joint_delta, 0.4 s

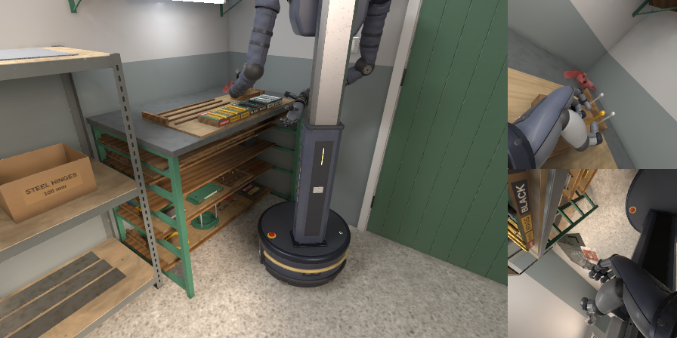R joints 14 9 -89 72 97 -56 64, 34 144 912, -81 52 26, -15 24 -96, 45, tips 15 17 124, 21 77 125, 4 77 125, -12 78 122, -27 80 109. L joints -9 12 12 70 136 -36 -43, 502 295 957, 63 -77 -10, -77 -63 0, 14, tips 17 -26 106, 17 -68 108, 6 -44 74, -10 -40 66, -22 -39 60. Torso joints 935. Base. Camera -1298 386 1314, 88 -6 -46, -7 -100 1

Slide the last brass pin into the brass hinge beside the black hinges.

R500500500500500500500501t500499500i500501500m500500500r500500500l500500500 L505494497500493508498499t501498500i500503500m500500499r500500500l500500500 B500500500
